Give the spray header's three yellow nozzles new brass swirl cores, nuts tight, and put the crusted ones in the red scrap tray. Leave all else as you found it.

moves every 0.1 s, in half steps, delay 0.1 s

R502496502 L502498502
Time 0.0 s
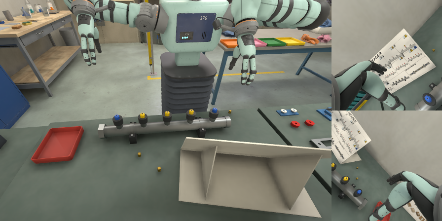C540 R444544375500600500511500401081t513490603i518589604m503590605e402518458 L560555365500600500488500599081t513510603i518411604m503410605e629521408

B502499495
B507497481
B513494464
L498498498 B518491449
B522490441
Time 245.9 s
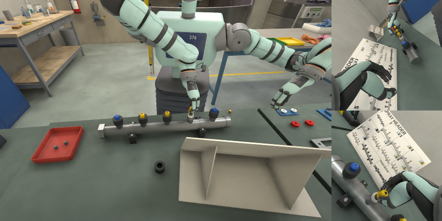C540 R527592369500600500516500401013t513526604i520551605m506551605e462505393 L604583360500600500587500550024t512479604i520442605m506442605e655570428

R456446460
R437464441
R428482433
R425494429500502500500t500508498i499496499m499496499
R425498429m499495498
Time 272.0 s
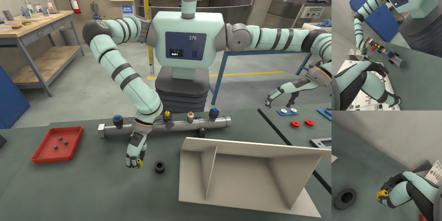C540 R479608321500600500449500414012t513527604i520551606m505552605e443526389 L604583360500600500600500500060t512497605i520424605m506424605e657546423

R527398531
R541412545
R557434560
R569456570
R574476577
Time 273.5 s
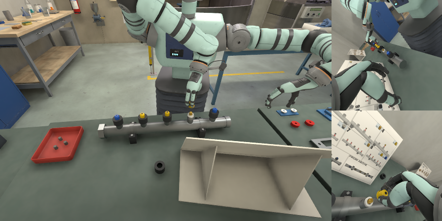C540 R527589369500600500449500414012t513527604i520551606m505552605e476507392 L604583360500600500600500500060t512497605i520424605m506424605e657546423

hold
hold
hold
hold
hold
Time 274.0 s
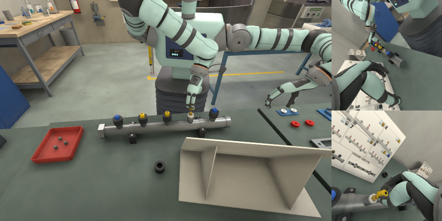C540 R527591369500600500449500414012t513527604i520551606m505552605e476508392 L604583360500600500600500500060t512497605i520424605m506424605e657546423

hold
R496514499
R494530499
R496526501
R498514502
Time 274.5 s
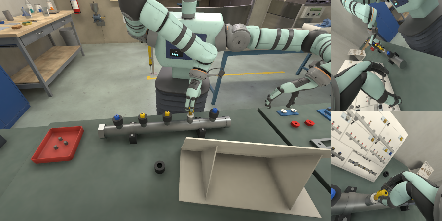C540 R527596369500600500449500414012t513527604i520551606m505552605e477511391 L604583360500600500600500500060t512497605i520424605m506424605e657546423

R500508502
R500506502
R498504502
hold
hold
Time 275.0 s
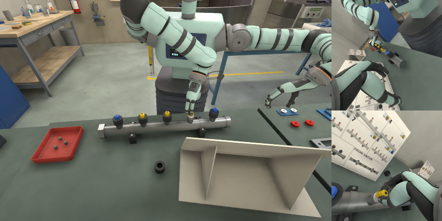C540 R527598369500600500449500414012t513527604i520551606m505552605e477512390 L604583360500600500600500500060t512497605i520424605m506424605e657546423

hold
hold
R497504504
R497510504
hold
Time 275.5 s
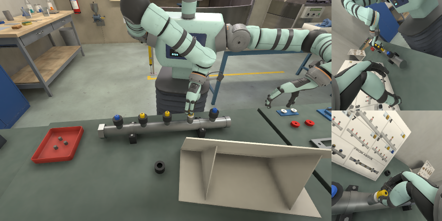C540 R527599369500600500449500414012t513527604i520551606m505552605e478513390 L604583360500600500600500500060t512497605i520424605m506424605e657546423

R498500502
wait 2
Rt500505498i500498499m500498499
Rt500501500i500500501m500499500
Rt500499500i500501500m500501500
R498498502500498500500t500499500i500502500m500502500
Rt500498500i500503499m500503500
Rt500498500i500503500m500504500
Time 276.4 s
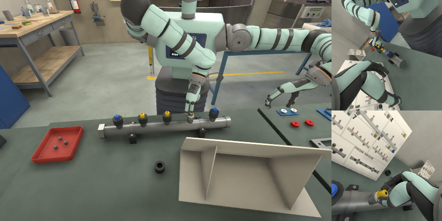C540 R527600369500600500450500414016t513524605i520552606m505553605e477513390 L604583360500600500600500500060t512497605i520424605m506424605e657546423

Rt500492500i500509500m500508500
R500494502t500487500i500513500m500513500
R500486502t500486500i500515500m500514500
R498472502500498500500i500510500e489490502
R496450501
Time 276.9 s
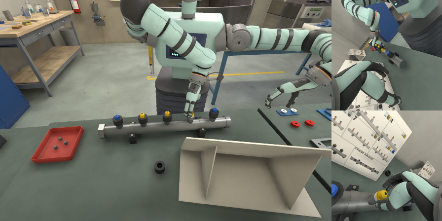C540 R527598369500600500450500413043t513512605i520567606m505567605e476512390 L604583360500600500600500500060t512497605i520424605m506424605e657545423

R491432494500496500500
R475438467500494500500
R459456440
R448476424500496500500
R443492419500496500500
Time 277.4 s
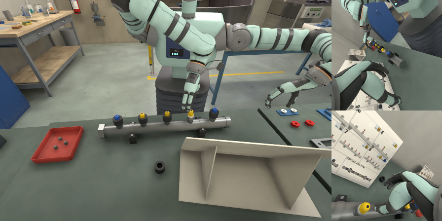C540 R521584359500600500453500412049t512508605i520570606m505570605e465505393 L604583360500600500600500500060t512497605i520424605m506424605e657545423

R443498419498496500500
R443498419498494500500
R442506421
R444518424498496500500
R451538429498494500500
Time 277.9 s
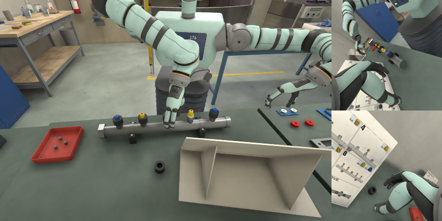C540 R505586337500600501457501410049t512508605i520570606m505570605e455511391 L604583360500600500600500500060t512497605i520424605m506424605e657545423

R458558438
R469576456498496500500e491570478
R478586472498494500500
R488590488498494500500
R496586497496496499500
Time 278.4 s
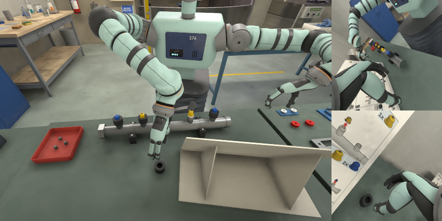C540 R496605323500600501461501408049t512508605i520570606m505570605e452528386 L604583360500600500600500500060t512497605i520424605m506424605e657546423

R499566504498496500500
R501542504498496500500 L499498504
R499520504
hold
hold
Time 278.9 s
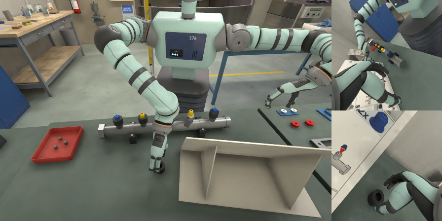C540 R496618323500600500464500407049t512508605i520570606m505570605e453535385 L604583360500600500600500500060t512497605i520424605m506424605e657546423

hold
R500496502
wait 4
R499516504
R498534502
R498534502
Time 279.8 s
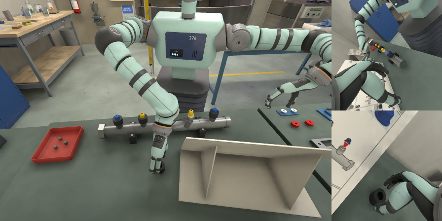C540 R496622323500600500464500407049t512508605i520570606m505570605e454538384 L604583360500600500600500500060t512497605i520424605m506424605e657546423

R498526502
R500514502
hold
hold
R497496504500498500500t500504500i500498500m500497500
Rt500510500i500492500m500492500
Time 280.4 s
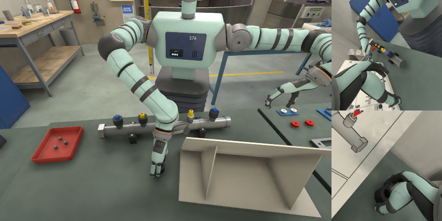C540 R496626323500600500464500407049t512508605i520570606m505570605e455541384 L604583360500600500600500500060t512497605i520424605m506424605e657546423

Rt500513500i500489500m500488500
Rt500508500m500491500
R498496502500498500500t500504499i500498499m500498499
Rt501508498i500499499m500498498
Rt501510498m500497499
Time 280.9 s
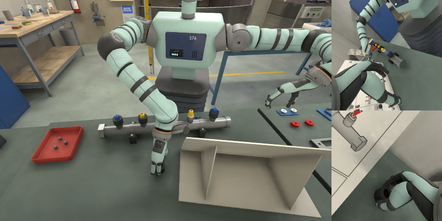C540 R496626323500600500466500406033t513516605i520561605m505562605e455541384 L604583360500600500600500500060t512497605i520424605m506424605e657546423

Rt501510498i499496499m500495499
R500498502500498500500m500494499
hold
Rt500507499i500496500
R497496504t500505499i500497500m500496499
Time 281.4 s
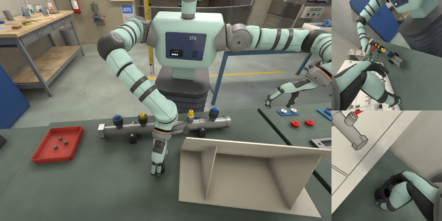C540 R496626323500600500467500406031t513518604i520562605m506563605e455541384 L604583360500600500600500500060t512497605i520424605m506424605e657546423

hold
R498492502500496500500
R500476502500486500500
R499456504500476500500
R497426504500468498500
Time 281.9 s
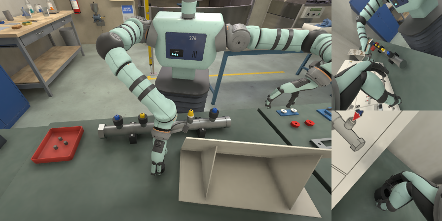C540 R496623323499600500474500404032t513517604i520562605m506562605e452537385 L604583360500600500600500500060t512497605i520424605m506424605e657546423

R499402504500464498500
R503392509500464500500t500507499m500496499
R508392515500462500500t500508499m500495499
R519398532500462500500t500509499i499496500
R530410550500464500500
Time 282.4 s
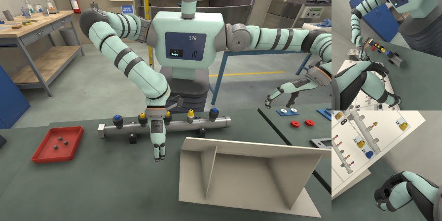C540 R498597325500600500507500400032t513518604i520562605m506562605e442519391 L604583360500600500600500500060t512497605i520424605m506424605e657546423

R543432568502464500500t500510498i500496499m499494498
R551454582502462498500
R556474589502462498500
R558488591502462500500
R559496593502462500500
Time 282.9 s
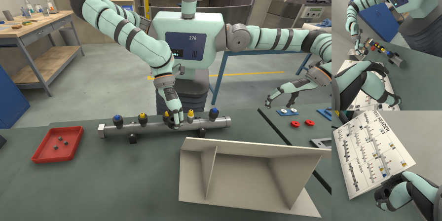C540 R511584345500600499541500409031t513518604i520561605m505562605e439511396 L604583360500600500600500500060t512497605i520424605m506424605e657546423

R559500593502462500500
R556504589500462498500
R551510582502462498500
R533520556502462500500
R515526529500466500500
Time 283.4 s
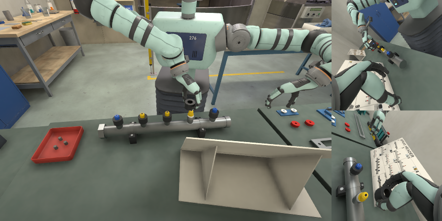C540 R526586367500600500570500429031t513518604i520561605m505562605e443511394 L604583360500600500600500500060t512497605i520424605m506424605e657546423

R506518513500478498500
hold
hold
hold
hold
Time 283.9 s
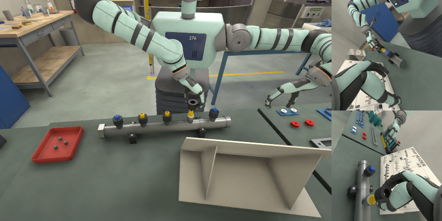C540 R527589369500600500579500439031t513518604i520561605m505562605e442513394 L604583360500600500600500500060t512497605i520424605m506424605e657546423

R497518504
R497538504
R497540504
R497536504
R499528504500500500500
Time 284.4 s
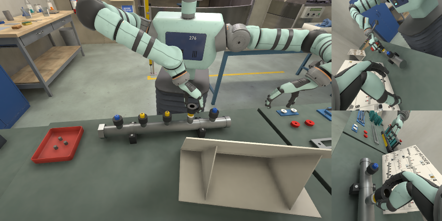C540 R527597369500600500579500439031t513518604i520561605m505562605e443519391 L604583360500600500600500500060t512497605i520424605m506424605e657546423

R499520504
R499516504
R498514502
R498508502
hold
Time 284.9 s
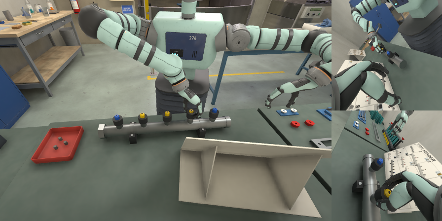C540 R527602369500600500579500439031t513518604i520561605m505562605e443523390 L604583360500600500600500500060t512497605i520424605m506424605e657546423

hold
R498500502500546500500t501521494i498491498m500489497
R498500502500592500500t503536485i498483495m500482493
R500500502500610500500t505544477i497477492m499476490
R500500500500612500500
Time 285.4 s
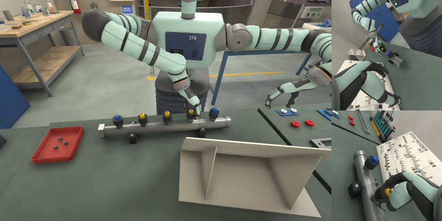C540 R527603370500600500546500411029t512519604i520561605m505562605e452525387 L604583360500600500600500500060t512497605i520424605m506424605e657546423

R498500500500612500500t506544476i497477492
R496500501498612502500m501476490
R494500501498612502500t505543477i497478493m502477490
R494500501500612502500t505541480i497480494m502478491
R495500503500612500500t504538482i497482494m501480492
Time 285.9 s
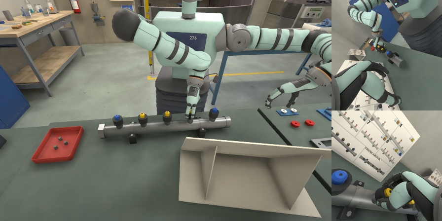C540 R528603369501600500446500416028t512519604i520559605m505561605e476525386 L604583360500600500600500500060t512497605i520424605m506424605e657545423

R495500503500610500500t503536484i498484495m499482493e552532503
R495500503500610500500t503532487i497485496m499484494
R497500504500612502500t502530489i498487497m500485495
R497500506500612500500t503528490i498488497m500486495e518546499
R497500506500610500500
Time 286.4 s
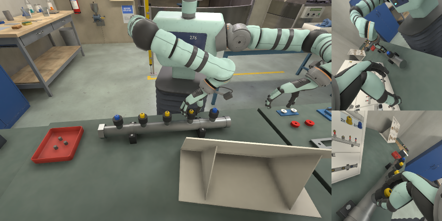C540 R528603369500600500400500505029t512519604i520560605m505562605e485535386 L604583360500600500600500500060t512497605i520424605m506424605e657545423

R497500506500610500500t503528490i498487496
R497500506500612500500e477562494
R497500506500612500500t503530489i498486496m500484495
R499500504500610498500t503533487i497484496m500483494
R499500504500610498500t503535485i497483495m499482493
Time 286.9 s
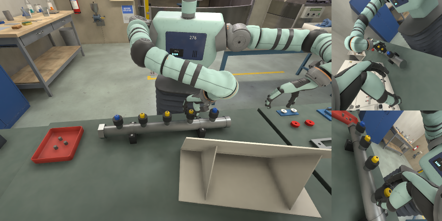C540 R527603369500600499454500589029t512519604i521560605m506561605e477551384 L604583360500600500600500500060t512497605i520424605m506424605e657545423

R499500504500612498500
R501500504500612498500
R501500504502612498500
R502500502502612498500e447596540
R502500502500610498500
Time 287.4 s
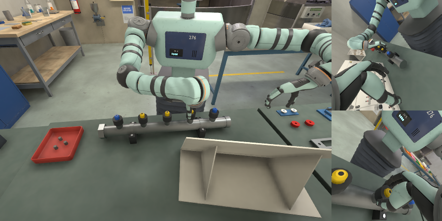C540 R527603369500600500553500585029t513519604i520560605m505561605e460577391 L603583360500600500600500500060t512497605i520424605m506424605e657546423

R502500502500610498500
R500500500500612498500e465570551
R500500498500612498500e455540539
R500500498500604498500e451516524
R500498500500564498500
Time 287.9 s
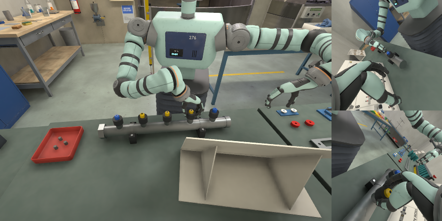C540 R527603370499600500600501497029t513519604i520560605m505561605e449592402 L604583361500600500600500500060t512497605i520424605m506424605e657546423

hold
R500498498500504498500t502534486i498484496m500483494
hold
Rt501526491i499488497m500487496
Rt500509498i499496499m500496499
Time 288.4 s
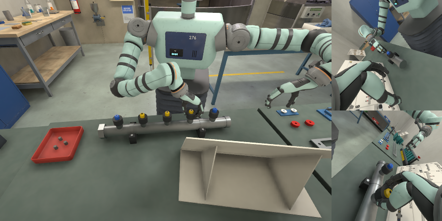C540 R527603370500600501598500479029t513518604i520560605m505561605e448592403 L604583360500600500600500500060t512497605i520424605m506424605e657546423

R498496500498498500500t500499500i500501500m500501500
R498496500498496500500t500499500i500502500
R498496500500490500500t500499500i500502500m500502500
R498496502500454500500t499499500i500502500m500502500
R498498502500416502500t499495500i500506500m500506500
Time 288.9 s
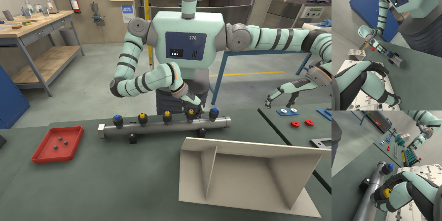C540 R527603369500600500600500495035t514515605i520562605m505563605e448590401 L604583360500600500600500500060t512497605i520424605m506424605e657546423

R500498502500396500500t499492499i500508500m500507500
R500496502500392500500t500494500m500505500
R498494502500392500500t500498500i500503500m500502500
R498494502500390500500i500499500
R500496502500390500500i500499500
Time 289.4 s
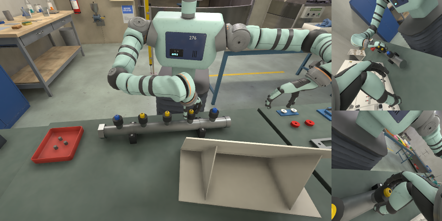C540 R527603369500600500557500582048t513509604i520569605m505569605e457568388 L604583360500600500600500500060t512497605i520424605m506424605e657545423

R500496502500390500500t500501500e584408473
R498496502500390500500
R498496502498390500500
R498496502498390502500
R499496504498390502500
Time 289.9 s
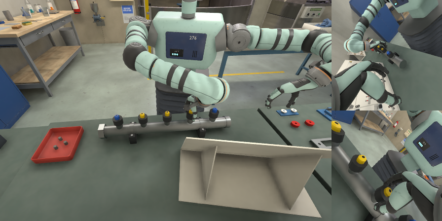C540 R527603369500600500459500591047t513510604i520569605m505569605e479544384 L604583360500600500600500500060t512497605i520424605m506424605e657545423

R499496504498390500500
R497498504500388502500
R497498504500388502500e524456512
R497496504500390500500
R497496504500390500500
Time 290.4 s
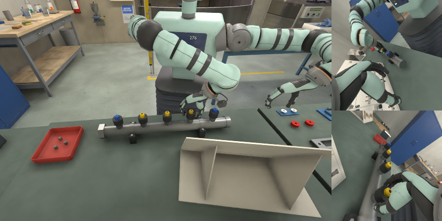C540 R527603369500600500400500509047t513510604i520569605m505569605e487529387 L604583360500600500600500500060t512497605i520424605m506424605e657545423

R499498504500392500500
R499498504500392500500e473464502
R500496502500392500500
R498496502500392500500e448476497
R497496504500392498500
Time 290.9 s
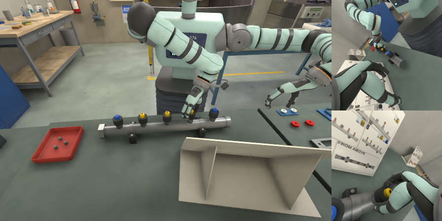C540 R527603369499600500442500418047t513510604i520569605m505569605e478519388 L604583360500600500600500500060t512497605i520424605m506424605e657545423

R497498504500392498500
R497498504500400498500
R498496502500438498500
hold
R500498502
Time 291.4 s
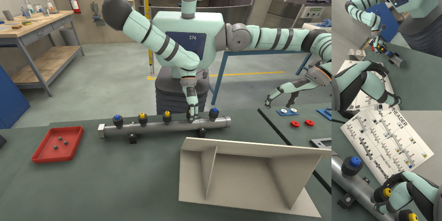C540 R527603369500600500508500400047t513510604i520569605m505569605e464516388 L604583360500600500600500500060t512497605i520424605m506424605e657545423

R500498502500502500500
Rt500503500i500497500m500498500
R498498502500502500500t500509500i500492500m500492500
R498498502500504500500t500512500i500488500m500488500
Rt500505500i500498500m500498500
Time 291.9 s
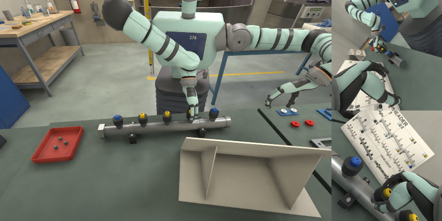C540 R527603369500600500507500400034t513516605i520562605m505563605e464517388 L604583360500600500600500500060t512497605i520424605m506424605e657545423

R498496502500510500500t501519495i499492498m500493497
R498498502500546500500t504535486i498484495m500486494
R500498500498584500500t506544477i497477492m499480491
R500496500498602500500t506542478e573522498
R500496498498610500500t507544476i497475491m499479491
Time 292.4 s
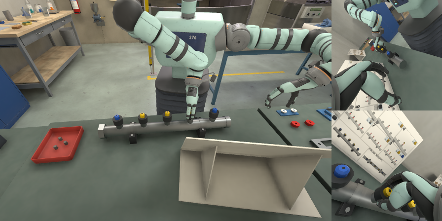C540 R527603370500600500455500411029t512519604i520561605m504560604e475519387 L604583361500600500600500500060t512497605i520424605m506424605e657546423

R498496498500612500500
R496496499500610500500t507543477m501479492
R498496500498610500500t508542479i497477493m502481493
R498496500498612500500t507539482i497480494m502484494e529548497
R498498502498612500500t507535485i498482495m501485494
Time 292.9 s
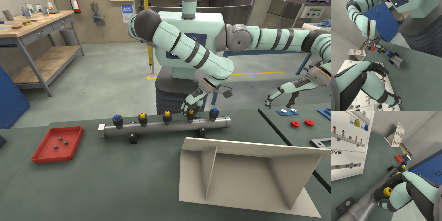C540 R527603369500600500400500494029t510519604i520560605m505560605e487528387 L604583360500600500600500500060t512497605i520424605m506424605e657545423

R498498502498610500500t507530488i499484495m500487495
R498498500500610500500t507527491i499486496m500489496
R496498499500612498500t506524493i498487497
R496498501498612500500
R496498501500610500500t506527491i497485496m499488496e439570488
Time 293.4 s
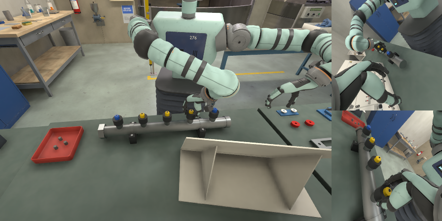C540 R528603369500600500445500583030t512518604i521561605m506560605e482541385 L604583360500600500600500500060t512497605i520424605m506424605e657545423

R496498501500610498500t506528490m499488496
R496498501500612500500t506531488i497483495m499487495
R496498501500612500500t506536484i497480494m500484494
R497498504500612498500t506539481i497478492m500482493e419596525
R497498504500612498500t506540480
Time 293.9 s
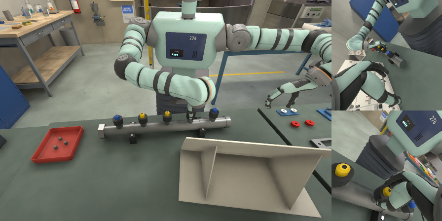C540 R528603369499600500543501590029t513518604i520561605m505559604e460564386 L604583360500600500600500500060t512497605i520424605m506424605e657546423

R495498503500612498500t506540481i498478493e438598544
R497498504500612498500t506539482i498479493m499484494
R497498504500612498500t506536484i498481494m499485494
R497498504500612498500t505534486i498482495m500486495e473572550
R499498504500604498500t505532487i498483495m500487495
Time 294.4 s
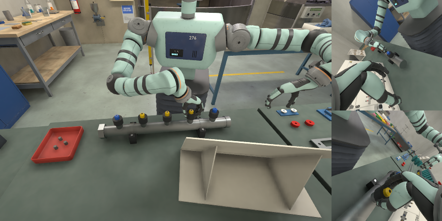C540 R527603369499600500600501507029t513519604i520561605m504559604e447587399 L604583360500600500600500500060t512497605i520424605m506424605e657546423

R499496504500564498500t505532488m501487496
R499496504500524498500t505531488m500488496
Rt505530489i498484496
hold
Rt504523493i499488497m500491497
R501496504498498500500t501508498i500496499m500497499
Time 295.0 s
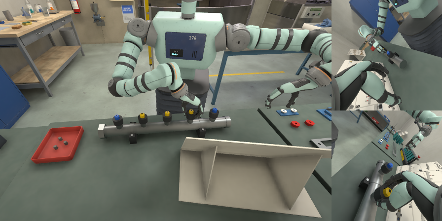C540 R527603369500600500598500478029t512519604i520561605m505560605e446591402 L604583360500600500600500500060t512497605i520424605m506424605e657546423

Rt500499500i500501500m500501500
R499496504500496500500t500499500
R499496504500488500500t500499500i500502500m500502500
R500498502500454500500t500499500i500503500m500502500
R498498502500418500500t500495499i500506500m500506500
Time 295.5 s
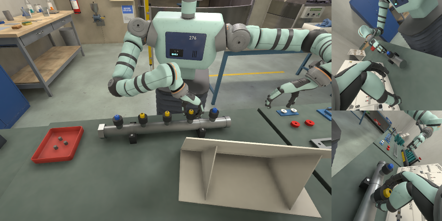C540 R527603369500600500599500488035t512515605i520563605m505562605e446589400 L604583360500600500600500500060t512497605i520424605m506424605e657545423

R498498502500398500500t500491499i500507500m500509500
R498498500500392500500t501493500i500504500m501506500e537426449
R498496500500390500500t501497500i500501500m501502500
R500494502500390500500t500501500
R499494504500392500500t500502500
